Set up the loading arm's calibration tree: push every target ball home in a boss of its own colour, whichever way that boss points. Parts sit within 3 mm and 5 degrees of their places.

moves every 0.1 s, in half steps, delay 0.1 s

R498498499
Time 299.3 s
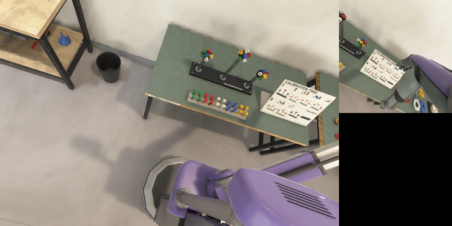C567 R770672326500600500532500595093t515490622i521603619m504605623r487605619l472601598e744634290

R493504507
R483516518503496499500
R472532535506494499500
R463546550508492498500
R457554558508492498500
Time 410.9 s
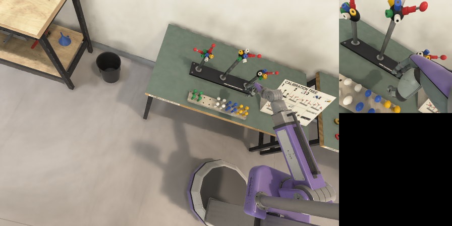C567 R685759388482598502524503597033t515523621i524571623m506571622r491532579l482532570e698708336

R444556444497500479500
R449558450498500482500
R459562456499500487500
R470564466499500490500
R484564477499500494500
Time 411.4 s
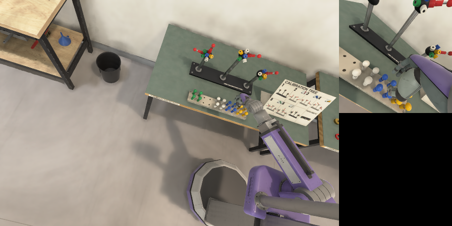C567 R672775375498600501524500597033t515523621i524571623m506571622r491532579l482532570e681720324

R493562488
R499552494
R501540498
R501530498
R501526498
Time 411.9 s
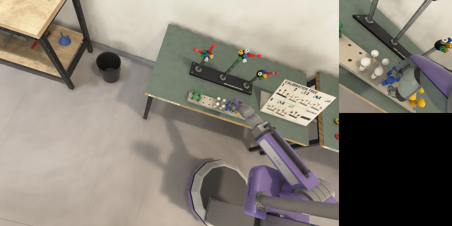C567 R670789373500600500524500597033t515523621i524571623m506571622r491532579l482532570e678732322

R501514498
R503504499
hold
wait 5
R502500501
hold
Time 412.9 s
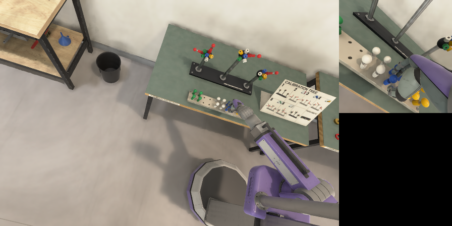C567 R670791373500600500524500597033t515523621i524571623m506571622r491532579l482532570e678735322

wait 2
R500496500t500503500i500498500m500498500
Rt500504500i500497500m500496500
R500496500
Rt500503500i500497500m500496500
Rt500503500i500497500m500496500
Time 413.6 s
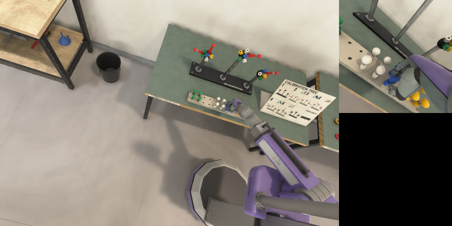C567 R670791373500600500524500597027t515526621i524569623m506568622r491532579l482532570e677735323

Ri500497500m500496500
Rt500503500i500497500m500496500
Rt500503500i500497500m500496500
Rt500499500i500497500m500501500
Ri500496500
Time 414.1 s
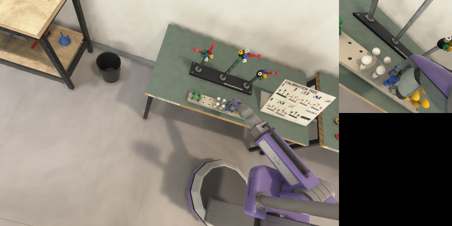C567 R670791373500600500524500597021t515528622i524565623m506564623r491532579l482532570e677735323

Rt500501500i500501500m500499500
Rt502514496i499496499m500492498r500499497l501500498
Rt502521493i499493498m500489496r501499496l502499496
Rt502517495m500491497
Rt502518494i499490498m500490496r500499496l502499496
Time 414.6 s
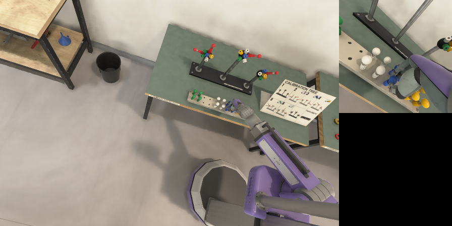C567 R670791373500600500524500597018t515530621i524564623m506563623r491531577l482532568e677735323

Rt502521492i498489497m499488495r500499496l501499496
Ri498488497r500499496l501499496
Rt502523491i498487496m499486494r500499496l501499496
Rt502524490r500499496l501500496
R503494499t502525490i498487496m500486494r500499496
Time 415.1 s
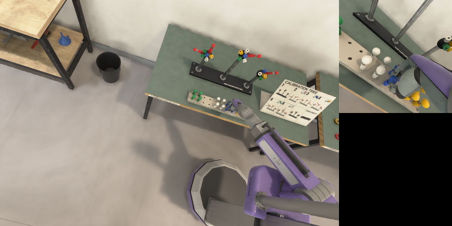C567 R670791373500600500524500597017t515531621i524563623m505562623r492530572l484530562e677735323

R501484498t503526489r500499496l500500498
R501476498r500499496l500500498
R500472500t503527488i497487496r500500496
R502466501t503528488i497486496m500485493l500501499
R502460501r500500497
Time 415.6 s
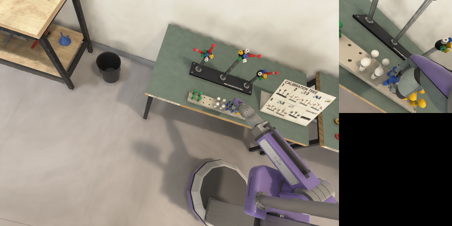C567 R670787373500600500524500597016t515531621i524562623m505562623r492528566l484530558e677731323

R503450499i497485496r500500497
R503436502t503529487m499484493
R506426506t503530486i497484495
R511422512t504531485i498483495m499483492
R522424522
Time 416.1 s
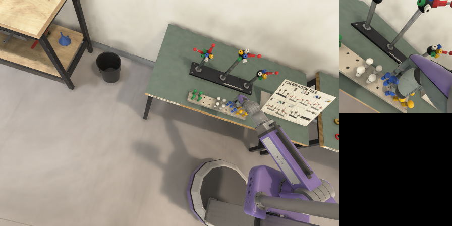C567 R671773374500600500524500597016t515531622i523563623m505562623r492528564l483531557e678720323

R533430536500502500500
R545436549
R552442556499502502500
R557444559
R557442562500502500500t503529486i496482494m502484492
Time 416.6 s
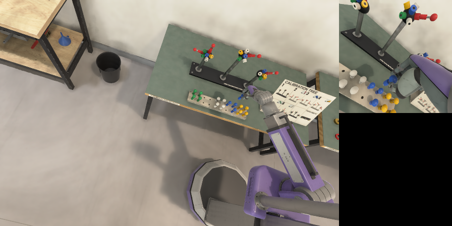C567 R679756384499600499525501597015t515532621i525563623m503561623r492528564l483531557e685706333

R559444560500504500500
R560446561
R561444564
R559444563502502501500
R557444562502504501500
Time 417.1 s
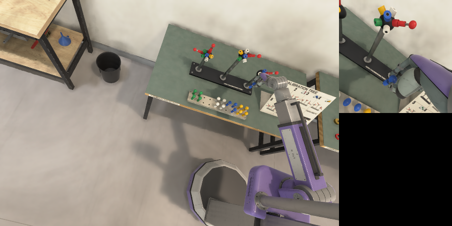C567 R695741401499600498527502596015t515531621i525563623m506561623r492528564l483531557e696694349

R557444562
R559444560500504500500
R557446559
R558448557
R557450559500502500500
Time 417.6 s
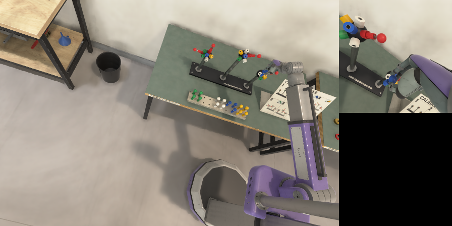C567 R709727417498600498530502595015t515531621i525563623m506561623r492528564l483531557e708681366

R551464553502504501500
R545490544
R532510528
R516520513
R503518502
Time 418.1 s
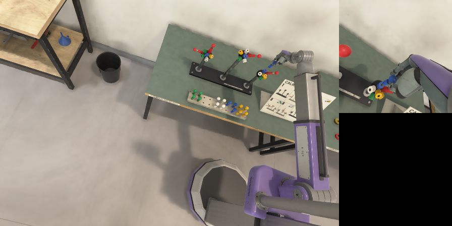C567 R721722430497600498531503595015t515531621i525563623m506561623r492528564l483531557e718676379

hold
hold
hold
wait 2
R501496496
hold
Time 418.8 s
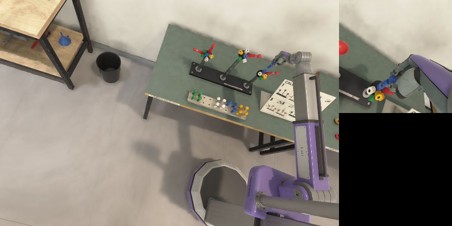C567 R722725431498600499532502595015t515531621i525563623m506561623r492528564l483531557e718679379

hold
hold
R502504497498500499500i496481494
R503512495
R503514495
R502514497
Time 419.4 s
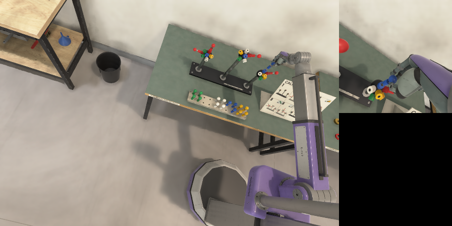C567 R722726430498600498532503595015t515531621i526562623m506561623r492528564l483531557e718680379

R502512497
R501510498
R502510497
R501508498
hold
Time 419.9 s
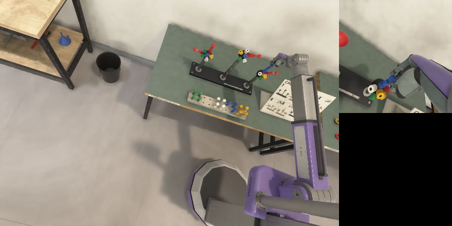C567 R722730430498600498532503595015t515531621i526562623m506561623r492528564l483531557e718683379

hold
R501498496
hold
hold
R501500498t504530486i495480493
R501504498
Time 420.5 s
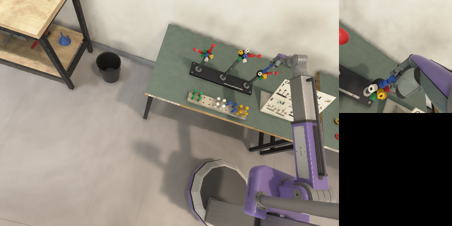C567 R722730430498600498532503595015t515531621i526562623m506561623r492528564l483531557e718684379

R502506497
R502506497
R502506497
R502506497
R502506497
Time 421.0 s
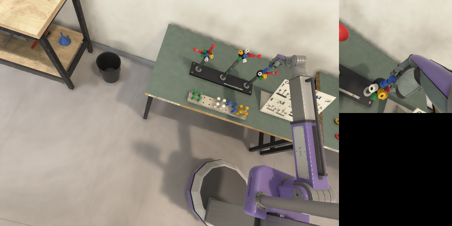C567 R722732430498600498532502595015t515531621i526562623m506561623r492528564l483531557e718685379

R502508497
hold
R502508497498500499500
hold
R502506497
R502504497
R502500497
R502498497
R502494497
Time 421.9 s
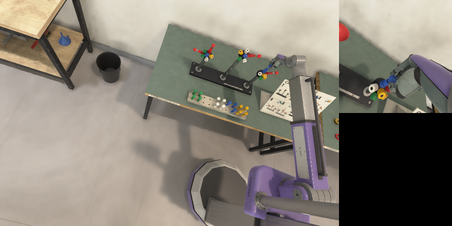C567 R722732430499600498531503595015t515531621i526562623m506561623r492528564l483531557e718685379

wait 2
Rt502516494i497490497m500492496r500500499
Rt499500500i500499500m499500500r500501500l499500500
Rt500499500i500501500m500501500r499500500l500500499
Rr500499500l501500500
Rt500499500i499500500m501500500r500499500l501500500
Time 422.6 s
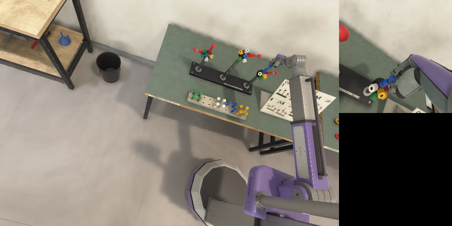C567 R722732430499600497531503595019t515530622i526564623m505563623r492529564l482531556e718685379

Ri499500500m500501500
Rt500495499i500504499m500505499r500501500l500500501
Rt500493500i500509499m500510499r500500503l500500506
Rt500495500i498510499m500508500r499502507l499500510
Ri498505500m500504500r499501507l500500506
